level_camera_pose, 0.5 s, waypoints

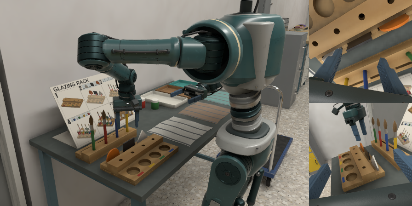R 124 419 1199, -77 9 -63, -63 0 78, 110. L -114 468 1007, -3 100 6, -98 -2 -21, 63. Base. Camera 614, 0 35 94, 100 1 0
R531605550423509437437500578110 L472617502497600506402498479063 B500500500

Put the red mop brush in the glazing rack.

L470614501497600501405497531058
